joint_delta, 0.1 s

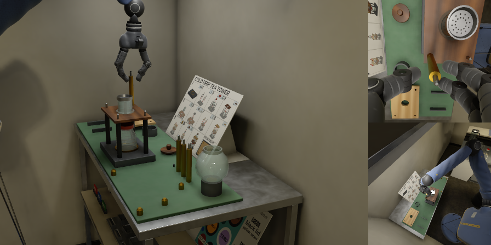R joints 132 14 -116 103 -68 39 -13, 693 32 309, -6 -1 -100, -99 -16 6, 29, tips 0 -25 176, 15 29 178, -15 24 178. Torso joints 603. Base. Camera 482 -1605 643, 24 92 -31, 97 -25 1

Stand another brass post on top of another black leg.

R500500500500500500500502t500498500i500497500m500502500
